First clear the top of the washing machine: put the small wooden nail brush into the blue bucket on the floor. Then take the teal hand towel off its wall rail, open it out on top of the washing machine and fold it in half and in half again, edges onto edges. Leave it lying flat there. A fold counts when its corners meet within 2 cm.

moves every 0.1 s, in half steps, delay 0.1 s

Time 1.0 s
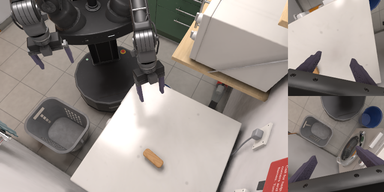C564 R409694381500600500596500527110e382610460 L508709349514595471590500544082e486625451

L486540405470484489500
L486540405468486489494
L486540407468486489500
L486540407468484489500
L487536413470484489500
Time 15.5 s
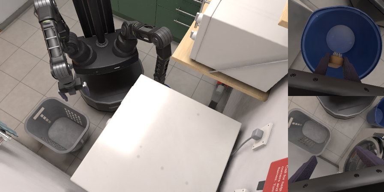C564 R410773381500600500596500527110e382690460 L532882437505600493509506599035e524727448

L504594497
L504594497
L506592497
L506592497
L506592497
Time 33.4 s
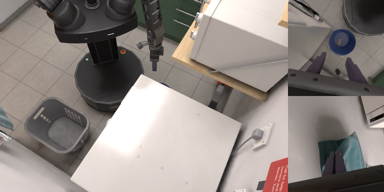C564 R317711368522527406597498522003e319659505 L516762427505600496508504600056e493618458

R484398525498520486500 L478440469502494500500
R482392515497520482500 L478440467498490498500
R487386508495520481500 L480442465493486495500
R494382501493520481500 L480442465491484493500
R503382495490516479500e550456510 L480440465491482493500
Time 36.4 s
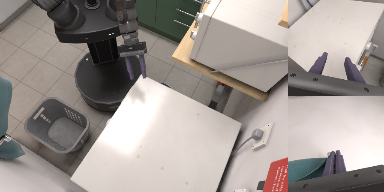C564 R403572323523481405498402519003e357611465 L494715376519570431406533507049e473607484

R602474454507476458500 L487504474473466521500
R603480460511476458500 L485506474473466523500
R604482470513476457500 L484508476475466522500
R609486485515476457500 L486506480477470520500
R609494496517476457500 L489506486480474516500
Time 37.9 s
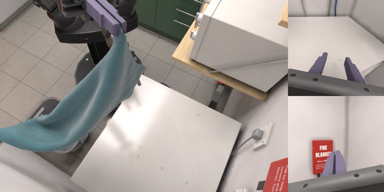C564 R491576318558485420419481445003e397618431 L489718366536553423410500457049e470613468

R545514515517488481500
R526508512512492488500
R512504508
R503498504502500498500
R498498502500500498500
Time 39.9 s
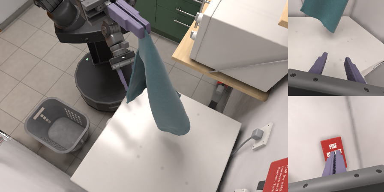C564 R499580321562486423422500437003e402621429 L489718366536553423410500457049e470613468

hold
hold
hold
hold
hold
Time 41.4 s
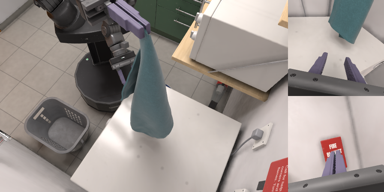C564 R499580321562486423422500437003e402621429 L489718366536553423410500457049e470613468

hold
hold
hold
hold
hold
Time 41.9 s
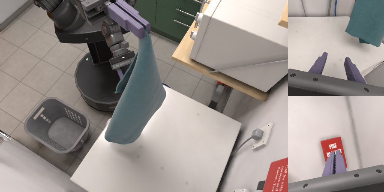C564 R499580321562486423422500437003e402621429 L489718366536553423410500457049e470613468

hold
hold
hold
hold
hold
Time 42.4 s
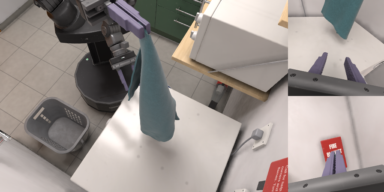C564 R499580321562486423422500437003e402621429 L489718366536553423410500457049e470613468

hold
hold
hold
hold
hold
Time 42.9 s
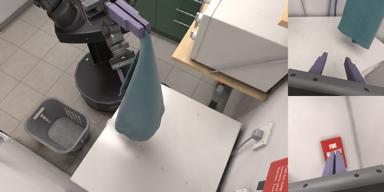C564 R499580321562486423422500437003e402621429 L489718366536553423410500457049e470613468

hold
hold
hold
hold
hold
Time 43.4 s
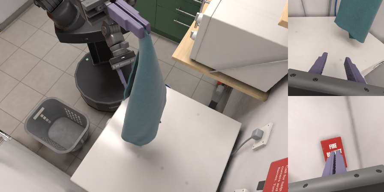C564 R499580321562486423422500437003e402621429 L489718366536553423410500457049e470613468

hold
hold
hold
hold
hold
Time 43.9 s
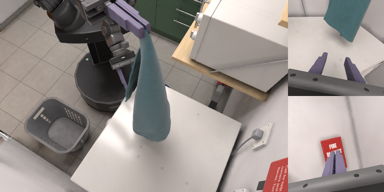C564 R499580321562486423422500437003e402621429 L489718366536553423410500457049e470613468

hold
hold
hold
hold
hold
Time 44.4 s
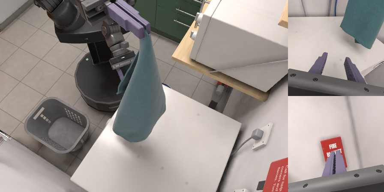C564 R499580321562486423422500437003e402621429 L489718366536553423410500457049e470613468

hold
hold
hold
hold
hold
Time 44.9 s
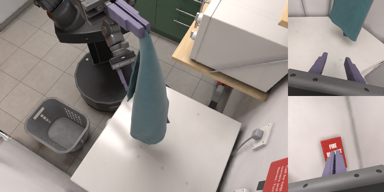C564 R499580321562486423422500437003e402621429 L489718366536553423410500457049e470613468

hold
hold
hold
hold
hold
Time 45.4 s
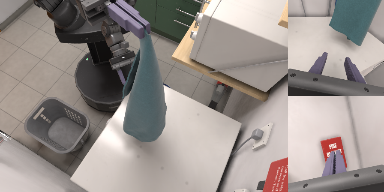C564 R499580321562486423422500437003e402621429 L489718366536553423410500457049e470613468

hold
hold
hold
hold
hold
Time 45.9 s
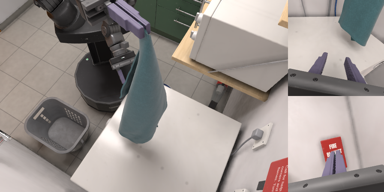C564 R499580321562486423422500437003e402621429 L489718366536553423410500457049e470613468

hold
hold
hold
hold
hold
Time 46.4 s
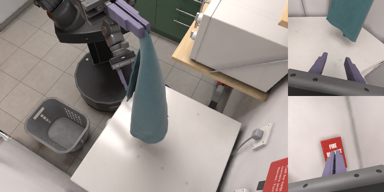C564 R499580321562486423422500437003e402621429 L489718366536553423410500457049e470613468

hold
hold
hold
hold
hold
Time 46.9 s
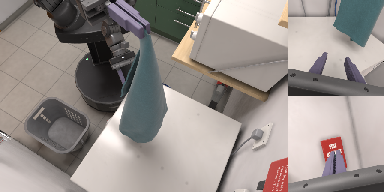C564 R499580321562486423422500437003e402621429 L489718366536553423410500457049e470613468

hold
hold
hold
hold
hold
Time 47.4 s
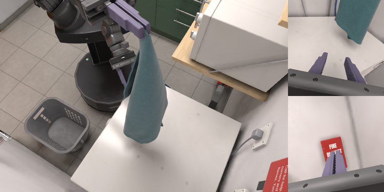C564 R499580321562486423422500437003e402621429 L489718366536553423410500457049e470613468

hold
hold
hold
hold
hold
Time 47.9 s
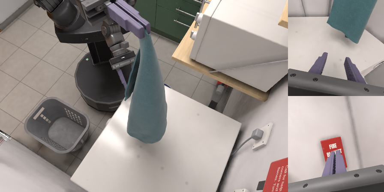C564 R499580321562486423422500437003e402621429 L489718366536553423410500457049e470613468

hold
hold
hold
hold
hold
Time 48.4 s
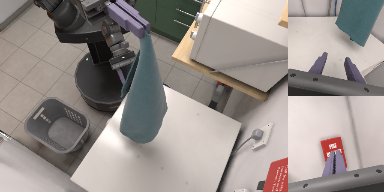C564 R499580321562486423422500437003e402621429 L489718366536553423410500457049e470613468

hold
hold
hold
hold
hold
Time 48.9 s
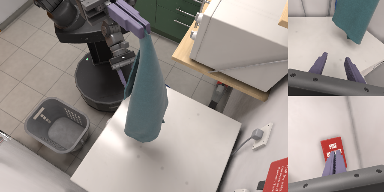C564 R499580321562486423422500437003e402621429 L489718366536553423410500457049e470613468

hold
hold
hold
hold
hold
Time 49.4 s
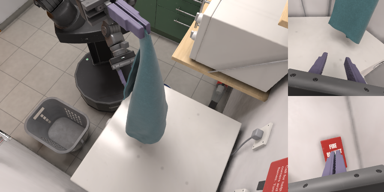C564 R499580321562486423422500437003e402621429 L489718366536553423410500457049e470613468

hold
hold
hold
hold
hold
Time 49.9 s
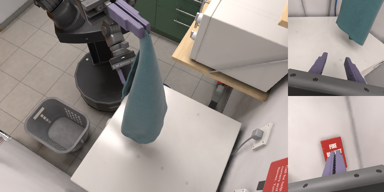C564 R499580321562486423422500437003e402621429 L489718366536553423410500457049e470613468

hold
hold
hold
hold
hold
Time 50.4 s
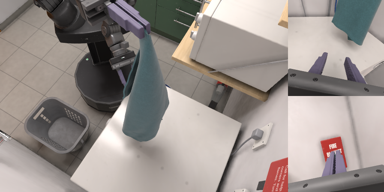C564 R499580321562486423422500437003e402621429 L489718366536553423410500457049e470613468

hold
hold
hold
hold
hold
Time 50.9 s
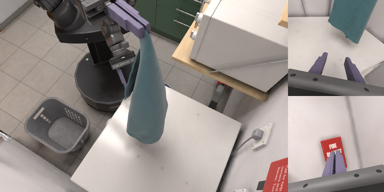C564 R499580321562486423422500437003e402621429 L489718366536553423410500457049e470613468

hold
hold
hold
hold
hold
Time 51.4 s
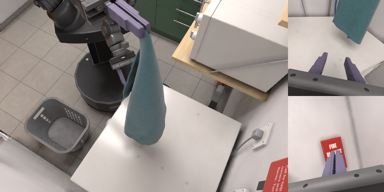C564 R499580321562486423422500437003e402621429 L489718366536553423410500457049e470613468

hold
hold
hold
hold
hold
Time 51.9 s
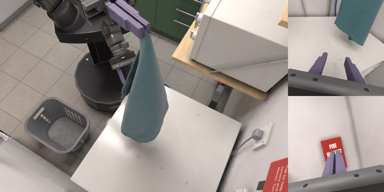C564 R499580321562486423422500437003e402621429 L489718366536553423410500457049e470613468

hold
hold
hold
hold
hold
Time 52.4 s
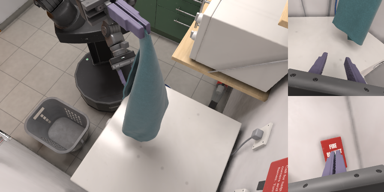C564 R499580321562486423422500437003e402621429 L489718366536553423410500457049e470613468

hold
hold
hold
hold
hold
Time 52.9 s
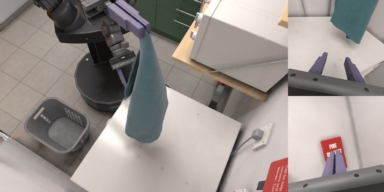C564 R499580321562486423422500437003e402621429 L489718366536553423410500457049e470613468

hold
hold
hold
hold
hold
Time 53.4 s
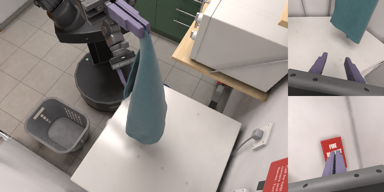C564 R499580321562486423422500437003e402621429 L489718366536553423410500457049e470613468

hold
hold
hold
hold
hold
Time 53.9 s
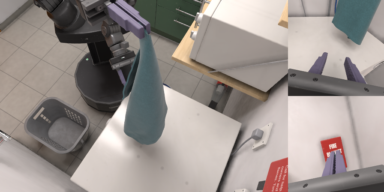C564 R499580321562486423422500437003e402621429 L489718366536553423410500457049e470613468

hold
hold
hold
hold
hold
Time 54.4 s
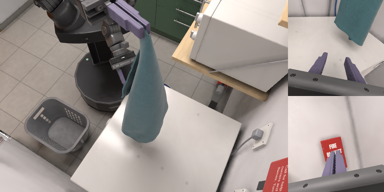C564 R499580321562486423422500437003e402621429 L489718366536553423410500457049e470613468

hold
hold
hold
hold
hold
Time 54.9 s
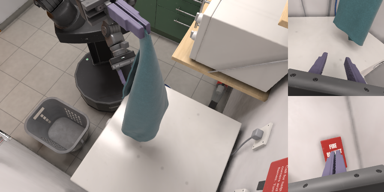C564 R499580321562486423422500437003e402621429 L489718366536553423410500457049e470613468

hold
hold
hold
hold
hold
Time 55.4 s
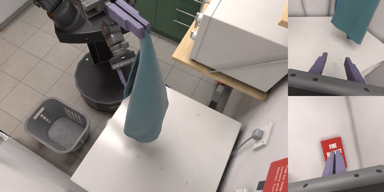C564 R499580321562486423422500437003e402621429 L489718366536553423410500457049e470613468

hold
hold
hold
hold
hold
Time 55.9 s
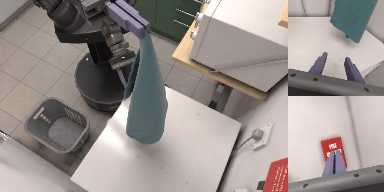C564 R499580321562486423422500437003e402621429 L489718366536553423410500457049e470613468

hold
hold
hold
hold
hold
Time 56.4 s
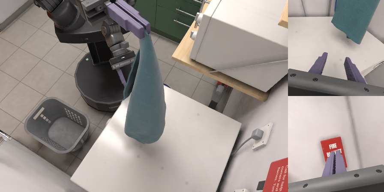C564 R499580321562486423422500437003e402621429 L489718366536553423410500457049e470613468

hold
hold
hold
hold
hold
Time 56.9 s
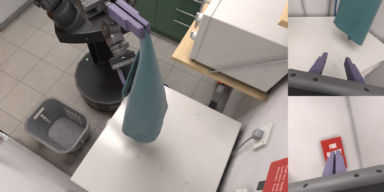C564 R499580321562486423422500437003e402621429 L489718366536553423410500457049e470613468

hold
hold
hold
R497498505500498500500 L496496503500502500503
R492500503500494500500 L494494501500504498504
